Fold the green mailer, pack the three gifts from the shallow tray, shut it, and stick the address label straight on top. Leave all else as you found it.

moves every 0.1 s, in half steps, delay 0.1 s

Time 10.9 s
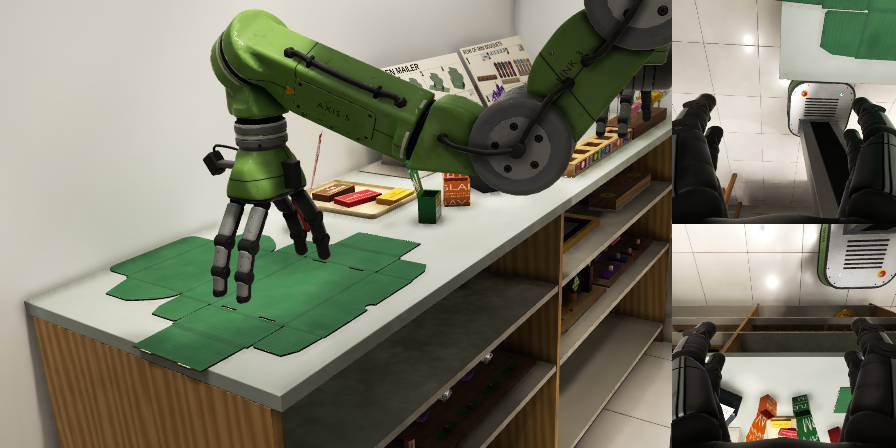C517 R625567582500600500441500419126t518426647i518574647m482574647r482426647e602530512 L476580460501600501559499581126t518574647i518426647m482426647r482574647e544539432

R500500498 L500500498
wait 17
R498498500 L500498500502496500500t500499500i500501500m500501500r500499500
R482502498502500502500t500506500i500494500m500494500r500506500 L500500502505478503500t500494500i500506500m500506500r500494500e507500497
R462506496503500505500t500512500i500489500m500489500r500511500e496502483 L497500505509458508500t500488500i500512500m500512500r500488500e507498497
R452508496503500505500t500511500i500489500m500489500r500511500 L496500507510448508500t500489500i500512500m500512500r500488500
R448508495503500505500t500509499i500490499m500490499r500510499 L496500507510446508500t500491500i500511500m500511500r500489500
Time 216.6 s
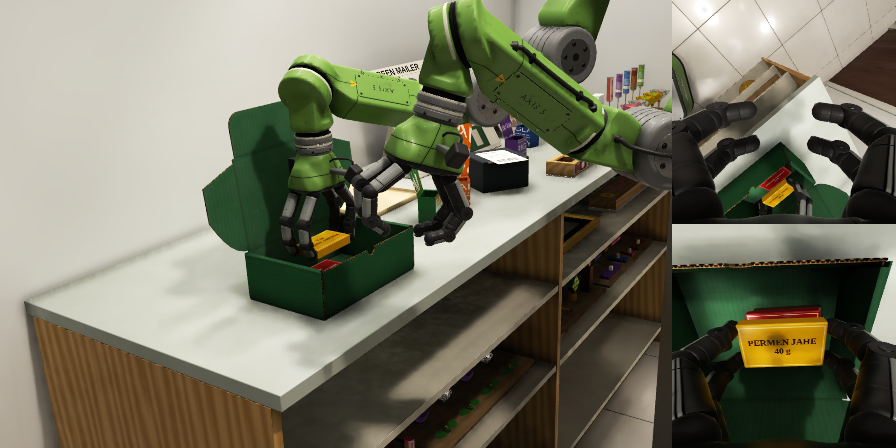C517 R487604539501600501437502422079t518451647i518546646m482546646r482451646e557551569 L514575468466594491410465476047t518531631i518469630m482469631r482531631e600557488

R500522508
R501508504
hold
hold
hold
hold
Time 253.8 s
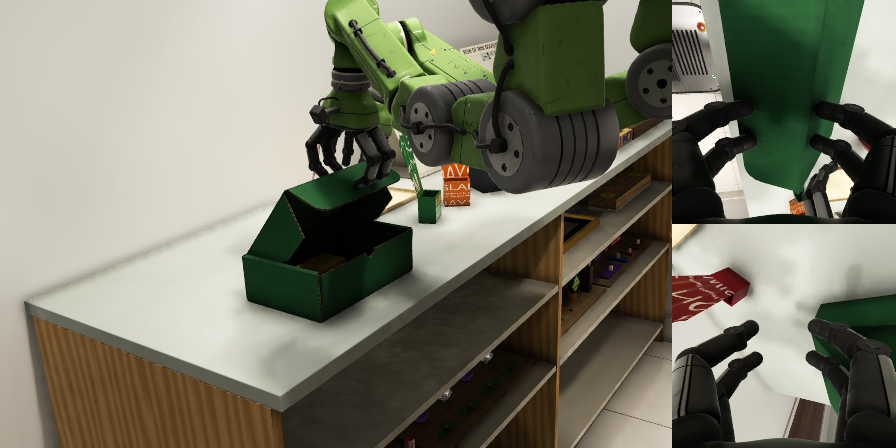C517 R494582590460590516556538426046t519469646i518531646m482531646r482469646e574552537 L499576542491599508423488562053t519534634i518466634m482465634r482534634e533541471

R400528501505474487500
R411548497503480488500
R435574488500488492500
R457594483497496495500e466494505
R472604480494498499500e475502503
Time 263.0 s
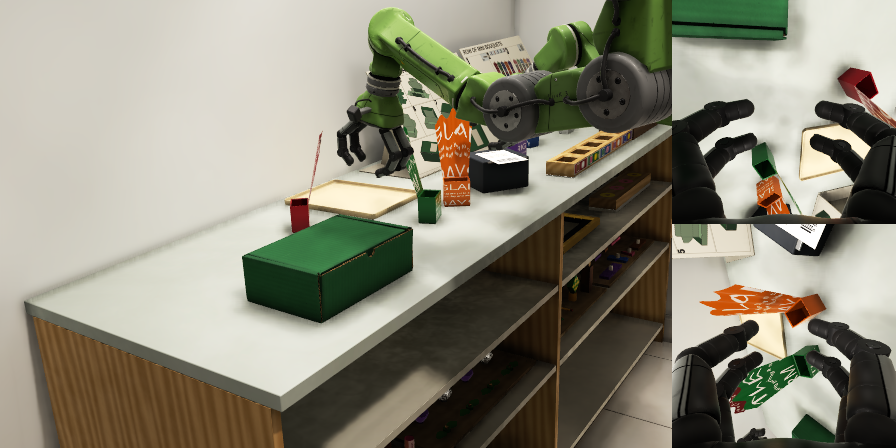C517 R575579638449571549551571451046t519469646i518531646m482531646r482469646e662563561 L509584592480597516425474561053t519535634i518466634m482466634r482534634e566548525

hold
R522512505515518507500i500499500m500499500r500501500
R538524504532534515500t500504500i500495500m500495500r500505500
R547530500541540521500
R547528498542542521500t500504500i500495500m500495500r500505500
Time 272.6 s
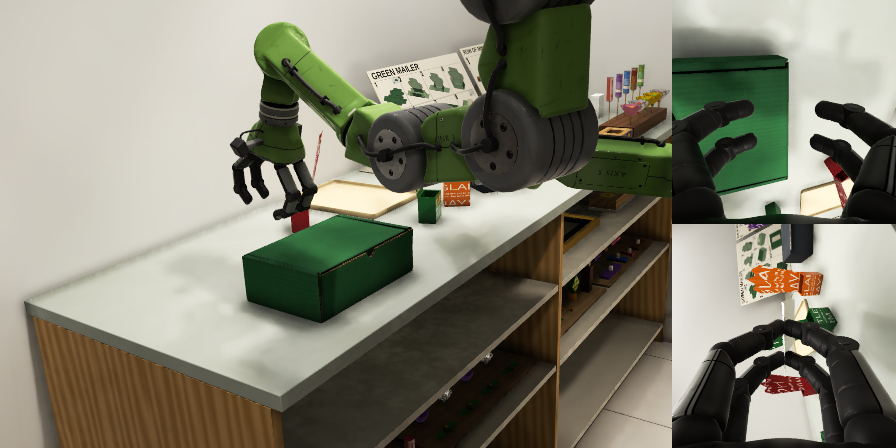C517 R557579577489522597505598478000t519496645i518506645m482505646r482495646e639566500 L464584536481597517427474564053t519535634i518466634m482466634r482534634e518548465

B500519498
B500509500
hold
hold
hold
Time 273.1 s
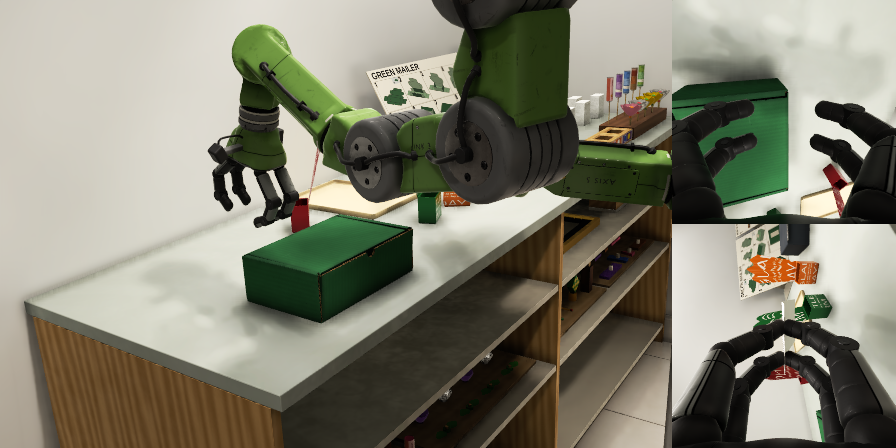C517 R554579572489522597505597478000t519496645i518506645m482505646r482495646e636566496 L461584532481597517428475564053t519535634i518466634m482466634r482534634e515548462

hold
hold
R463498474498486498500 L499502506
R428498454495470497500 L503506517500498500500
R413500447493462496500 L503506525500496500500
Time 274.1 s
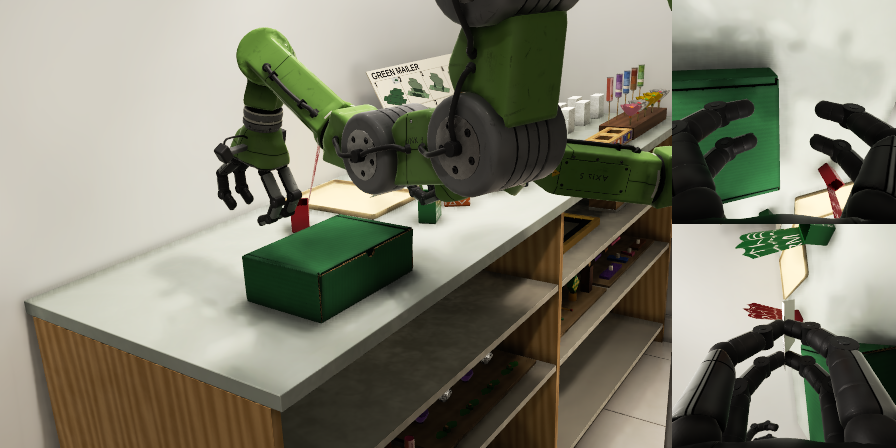C517 R526580556454530584519595477000t519496645i518506645m482505646r482495646e630568503 L461586539481597517426475562053t519535634i518466634m482466634r482534634e513547467

R412504444495470497500 L504504517500498500500
R416508445497476497500 L505504513
R415514439 L507504508
R421518438 L506504501
R448512456 L504502499
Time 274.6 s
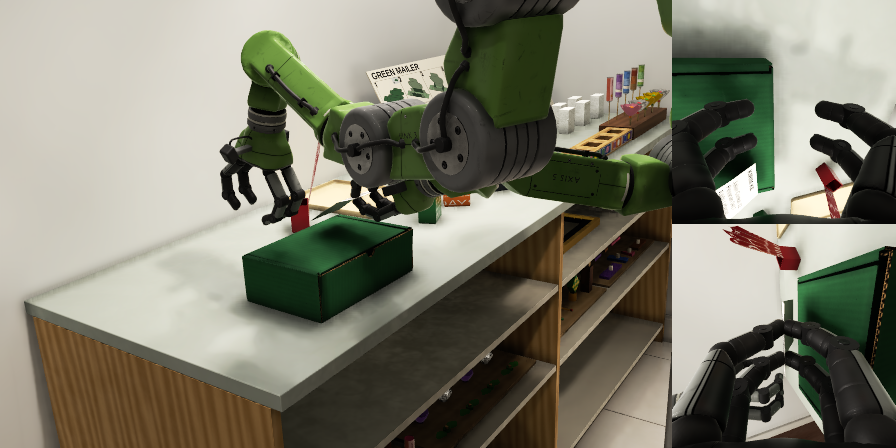C517 R502583541440533573525594478000t519496645i518506645m482505646r482495646e613572505 L462588543481597516425475561053t519535634i518466634m482466634r482534634e513546470

R481504482
hold
hold
R502498498
R500498498500498500500
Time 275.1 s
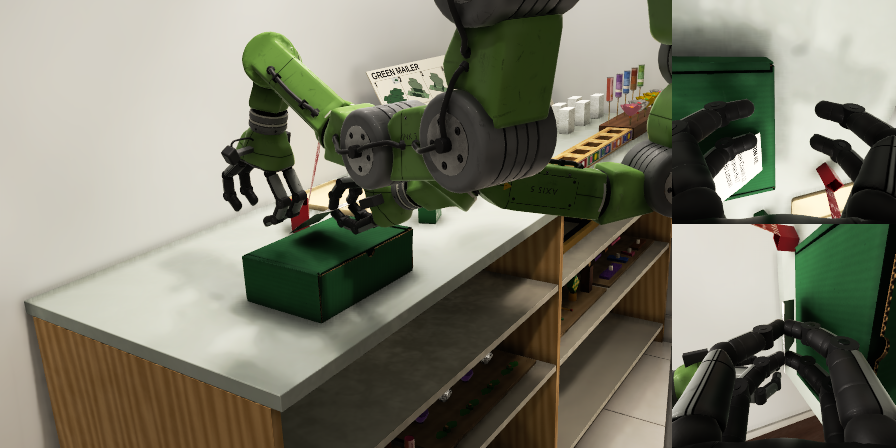C517 R498584538440533572526594478000t519496645i518506645m482505646r482495646e611572505 L462588543481597516425475561053t519535634i518466634m482466634r482534634e513546469

hold
hold
L500498500
hold
hold
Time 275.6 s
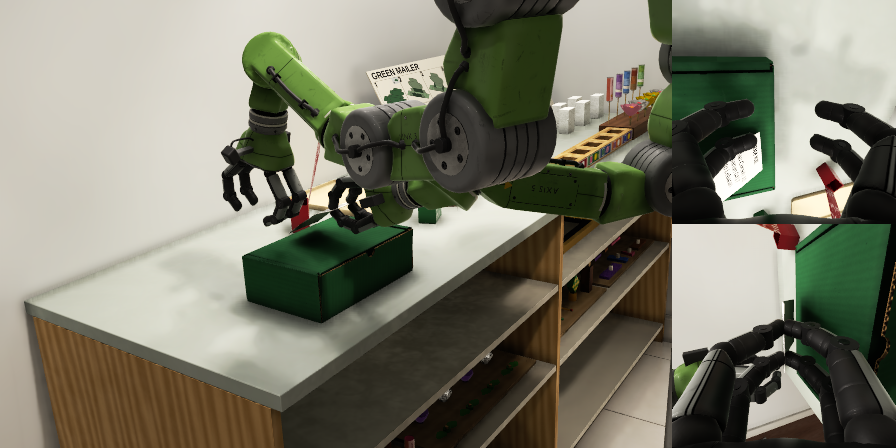C517 R498584538439533572526594478000t519496645i518506645m482505646r482495646e611572505 L462588543481597516425475561053t519535634i518466634m482466634r482534634e513546470

hold
R500508498 L517506516
R501516496 L533512536
R503518497 L540516543
R504516499 L536516540502500500500
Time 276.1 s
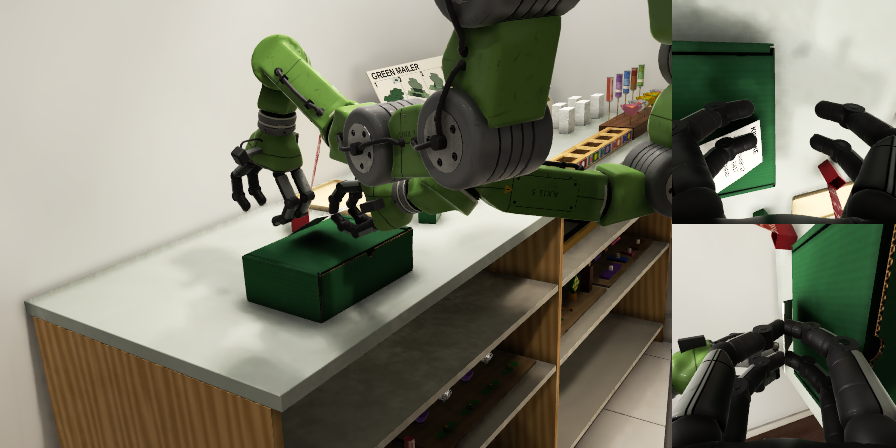C517 R498587537439533572526594478000t519496645i518506645m482505646r482495646e611573505 L467590549481597516425475561053t519535634i518466634m482466634r482534634e515546473

R502514498 L528518533
R501514496 L521520527
R501516496 L517522526
R500516498 L517522524
L514522513
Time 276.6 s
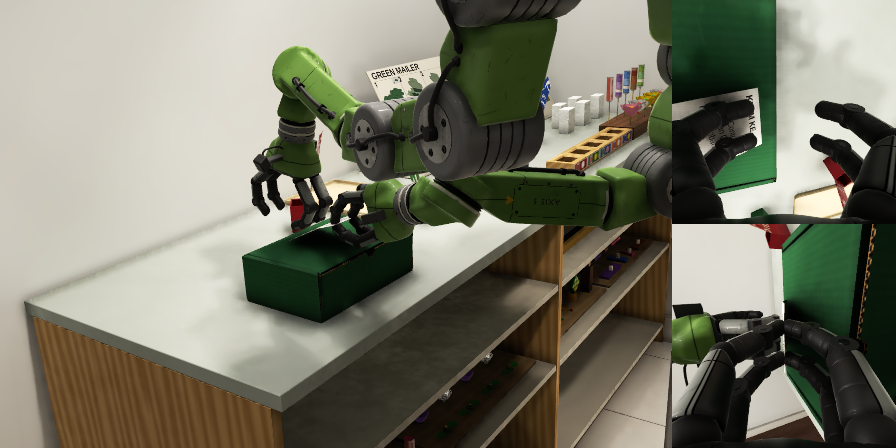C517 R498591537439533572526594478000t519496645i518506645m482505646r482495646e612573505 L473596557481597516425475561053t519535634i518466634m482466634r482534634e516546478

R500502498 L507522504
L503522497
L501520496
hold
L501510496
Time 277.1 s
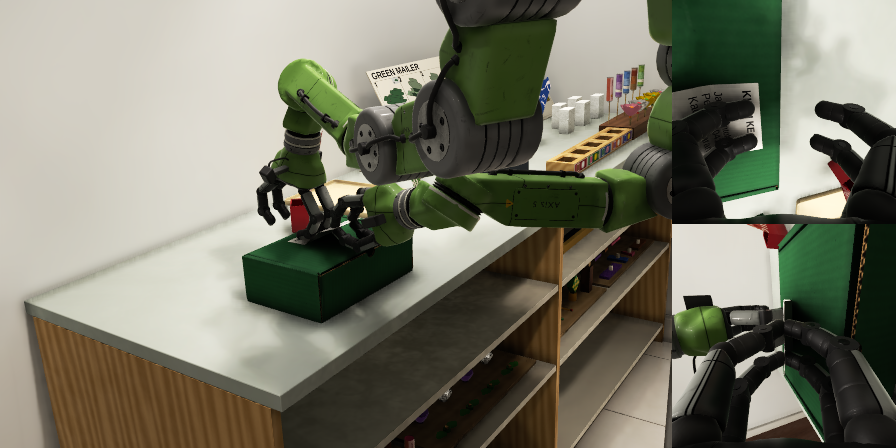C517 R498592537439534572526594478000t519495645i518506645m482505646r482495646e612573505 L474600558481597517425475561052t519535634i518467633m482466633r482534634e517548478

hold
hold
Rt499515492i500478488m500475486r500523487 Li500498502m500498502
Rt500505497i500492496m500491496r500508496
Rt500499500i500501500m500501500r500499500
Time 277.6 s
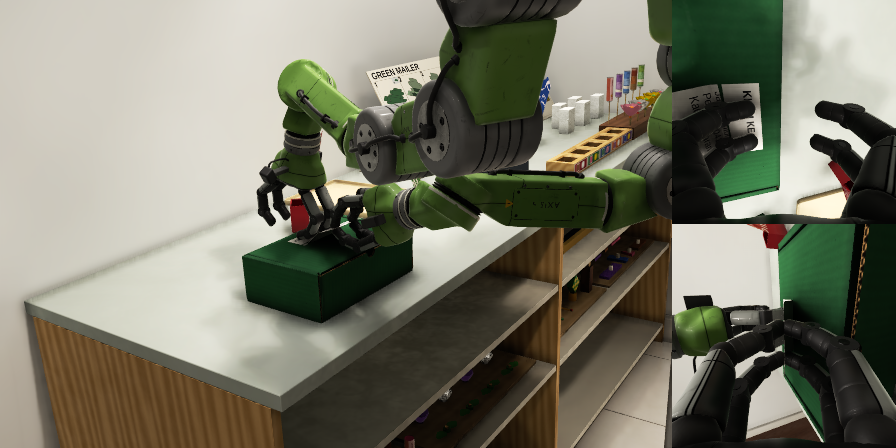C517 R498592537439534572526594478000t519495646i518506646m482506646r482495646e612573505 L474600558481597517425475561052t519535634i518467633m482467633r482534634e517548478

Rt500499500i500501500m500501500r500499500
Rt500499500i500502500m500502500r500499500 Li500497503
Rt500498500i500502500m500502500r500498500 Lm500497502
Rt500494500i500505500m500507500r500493500
Rt500493500i500507500m500509499r500492500 Lm500497502
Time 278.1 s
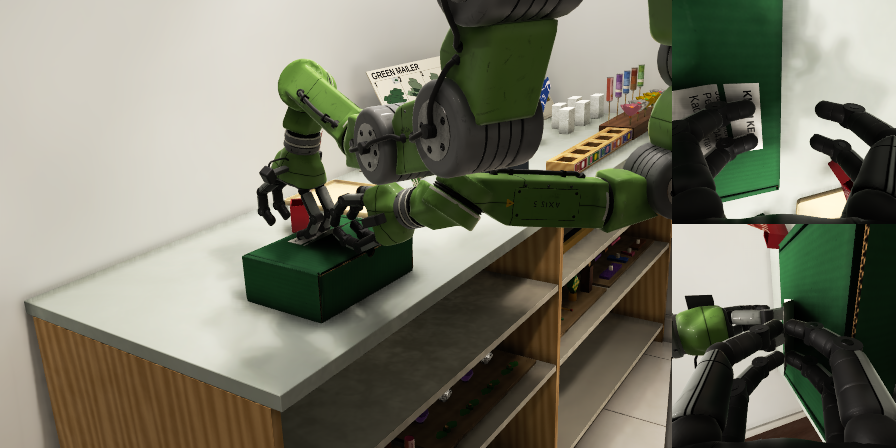C517 R498591537439533572526594478003t519491646i518510646m482509647r482491647e612573505 L474600558481597517425475561052t519535634i518467634m482466634r482534634e517548478

Ri500505500m500509499 Li500496502
Ri500503501m500507500
Lm500496502
hold
Rt500499501
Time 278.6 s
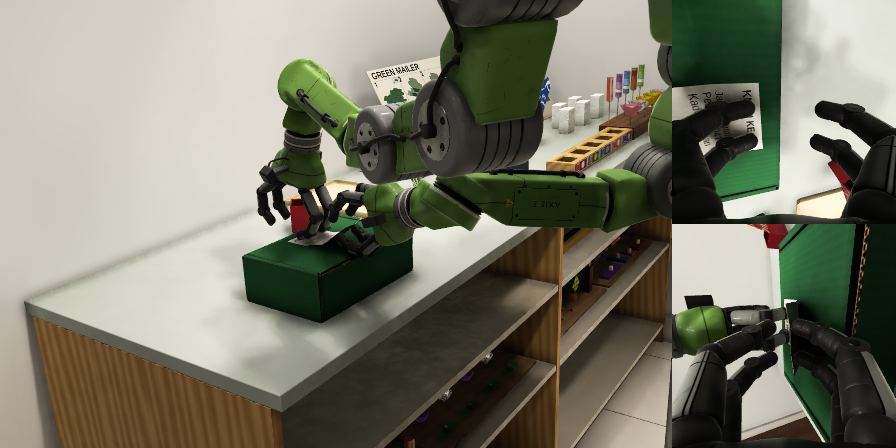C517 R498592537439533572526594478014t519486646i518515647m482519646r482485647e612573505 L474600558481597517425475561052t519535634i518466634m482466634r482534634e516548478

Rm500499500 Li500495503
hold
Rm500498500
Rm500498501 Li500495502
Rm500498501
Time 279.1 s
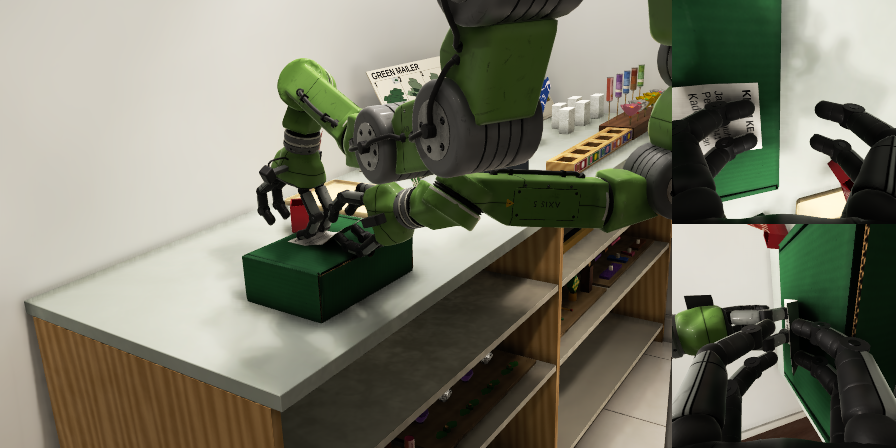C517 R498592537439533572526594478015t519485647i518515647m482517647r482485647e612573505 L474600558481597517425475561053t519535634i518466634m482466634r482534634e516548478

R500500500m500498500
Rm500498500
hold
R502498500 Lm500496501
hold
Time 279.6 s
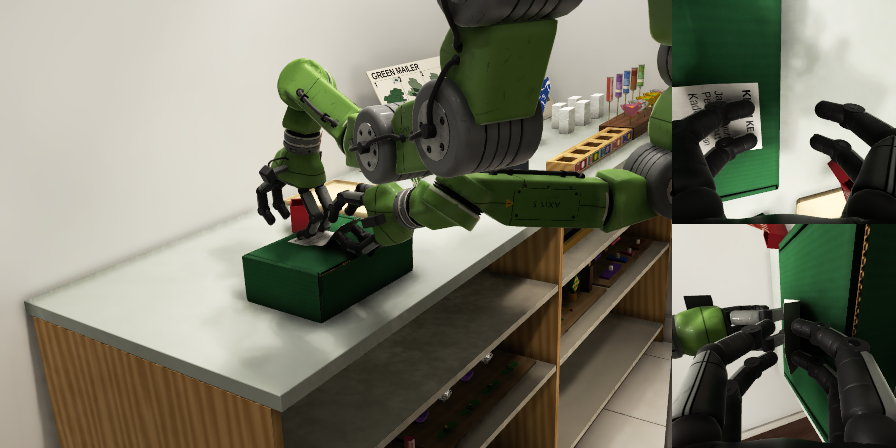C517 R498592537439533572526594478015t519485647i518515647m482515647r482485647e612573505 L474600558481597517425475561053t519535634i518466634m482466634r482534634e516548478

R506496493
R516494481 Li500495502
R535484469m500499499 Lm500496501
R556474459500502500500m500499499 Li500495502
R572468477500506500500 L503510495
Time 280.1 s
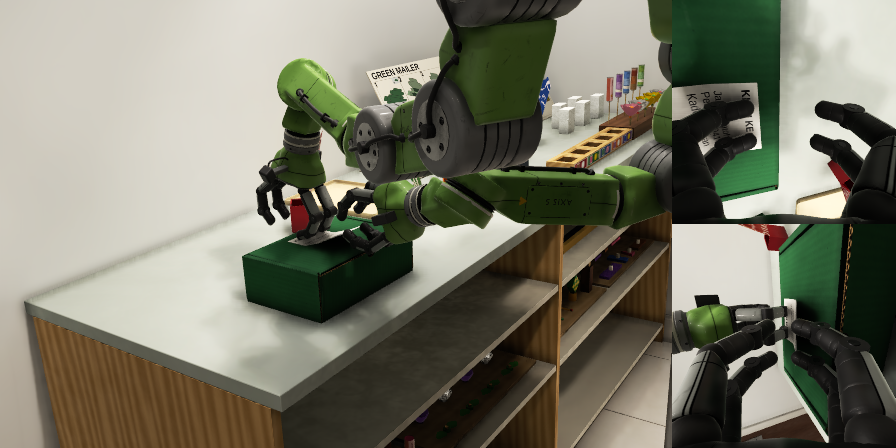C517 R505588532439534572526594478015t519485647i518515647m482514646r482485647e617572507 L474600558481597517425475561053t519535634i518466634m482465634r482534634e516548478

R585466514500512500500m500501500
R591468542500518500500 L503510495
R593468553500520500500 L505510495
R580472546500518500500 L510510490i500494502
R562478534502514500500 L518510481
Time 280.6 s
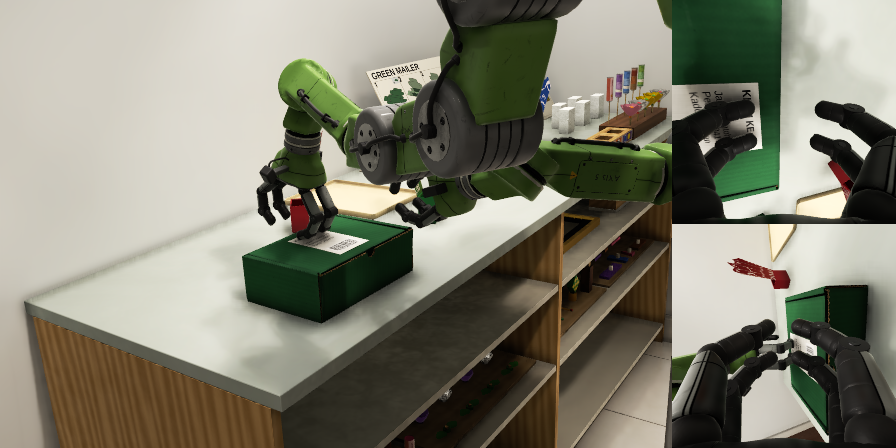C517 R527580540449534579523594474015t519485647i518515647m482515647r482485647e633566512 L474600558481597517425475561052t519535634i518466634m482466634r482534634e517548477

R541486519502510500500 L528510473
R519492506 L536508467
R504496501 L539508461i500493502m500496502
L541506462
R500500498 L543508462
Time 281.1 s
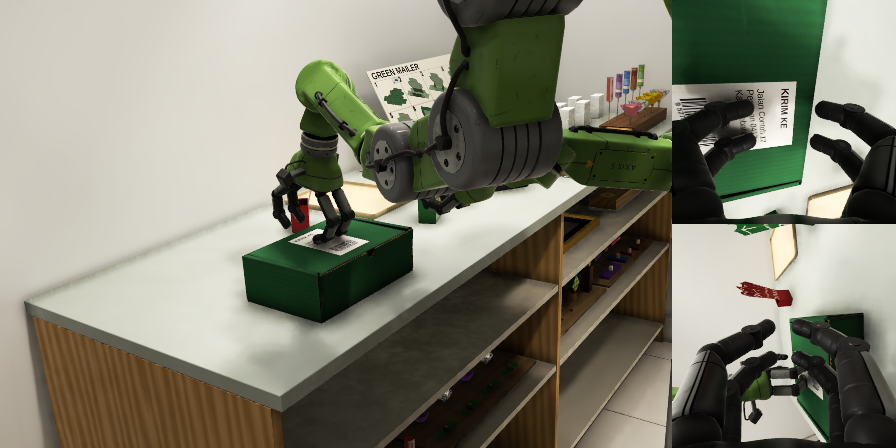C517 R533579543452534581522594474015t519485647i518515647m482515647r482485647e636564513 L483600551481597517425474561054t519535634i518465634m482465634r482534634e522553470

L543510462
L537492463m500497501
L528460465m500497501
L505434456502498502500i500498500m500499500
L482434431503500505500i500504499m500502499
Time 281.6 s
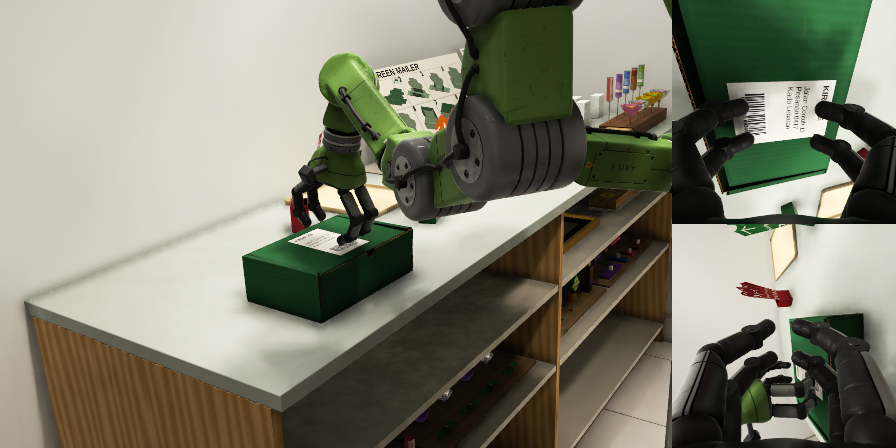C517 R533579543452534581522594474015t519485647i518515647m482515647r482485647e636564513 L490593542480596518425474561059t519535634i518460635m482462635r482534634e527555461

L468444409505500507500i500505499m500503499
L466452401505500507500i500504499
L464456398505498507500
L462458400505498507500
L460460399503500507500
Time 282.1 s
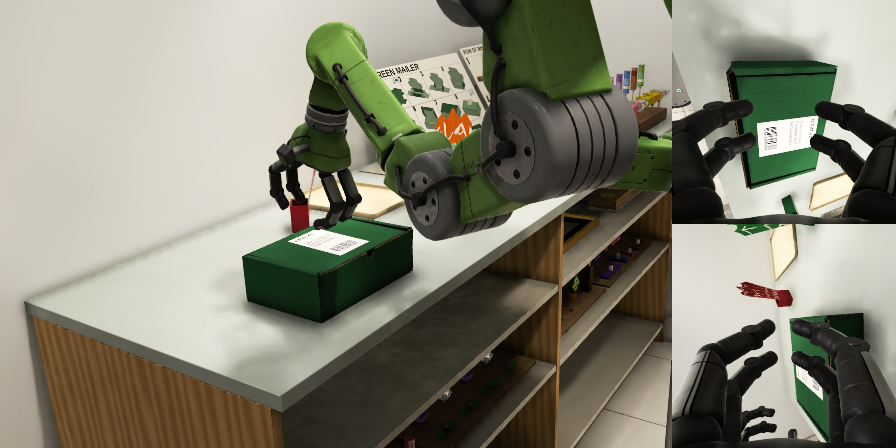C517 R533579543452534581522594474015t519485647i518515647m482515647r482485647e636564513 L481581518474594523427465559054t519535634i518465634m482465634r482534634e530556443

L461460396503500507500i500501500
L471468414503500507500
L485482454
hold
Le503492497
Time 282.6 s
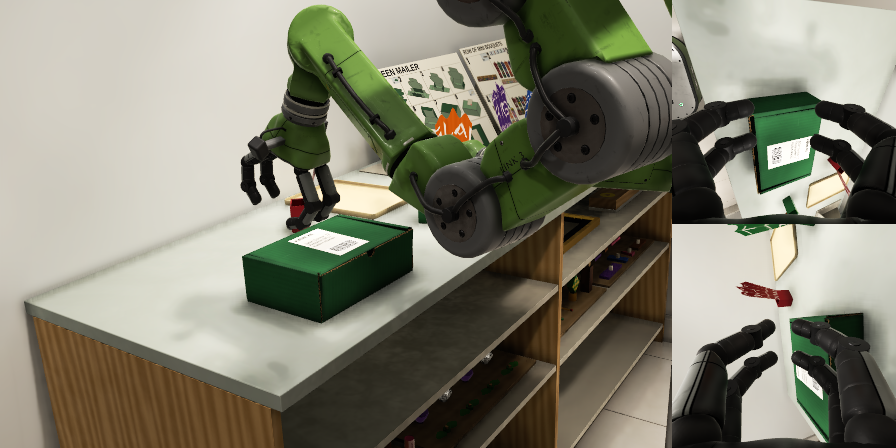C517 R533578543452534581521594474015t519485647i518515647m482515647r482485647e636564513 L475575502471592526429461558053t519535634i518466634m482465634r482534634e534555434

L500500500
hold
hold
hold
R509492496t500498500i500502500m500502500r500497500
R518488494t500492500i500508500m500508500r500492500e509500514
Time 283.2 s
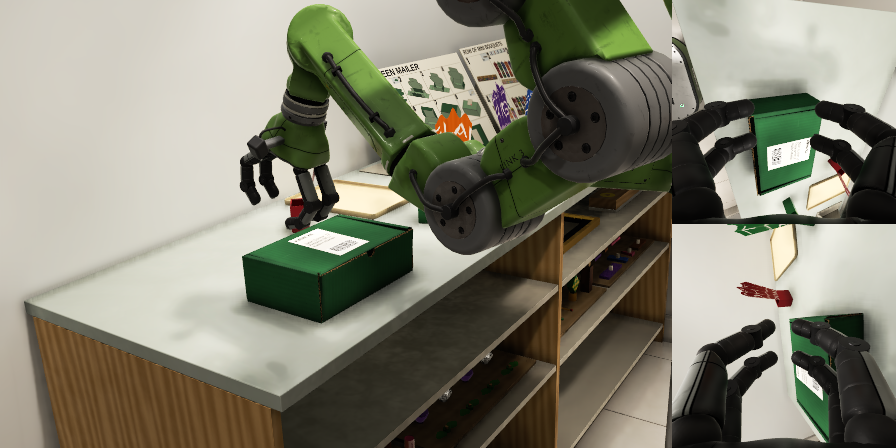C517 R533578543452534581522594474015t519484647i518515647m482515647r482485647e636564513 L475575502471592525428461558053t519535634i518466634m482465634r482534634e534555433

R524486493t500487500i500513500m500513500r500487500e513498517 Le502494498
R524484495t500484500i500517500m500517500r500483500e513498517
R524484495t500485500i500516500m500516500r500484500e513494517 Le500494498
R521488496
R513492497
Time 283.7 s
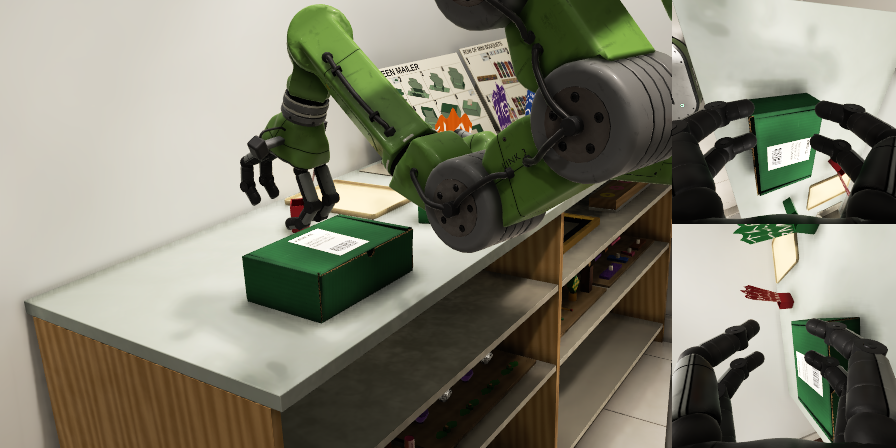C517 R539575541452534581522594474053t519465647i518534647m482534647r482466647e640563518 L475575502471592525428461558053t519535634i518466634m482465634r482534634e534554433

hold
hold
hold
R500498500
hold
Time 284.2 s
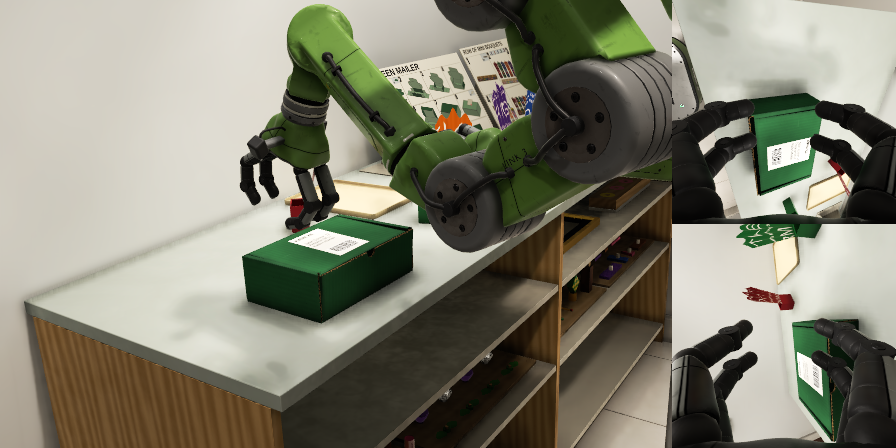C517 R540574541452534581522594474059t519462647i518537647m482537647r482463647e640563518 L475575502471592525428461558053t519535634i518466634m482465634r482534634e534554433

hold
hold
R500500498
hold
hold
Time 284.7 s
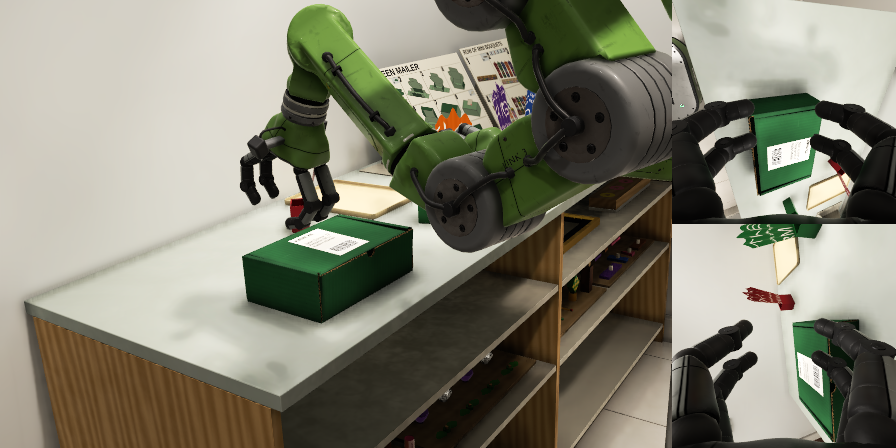C517 R540574541452534581522594474059t519462647i518537647m482537647r482463647e640563518 L475575502471592525428461558053t519535634i518466634m482465634r482534634e534554433

done
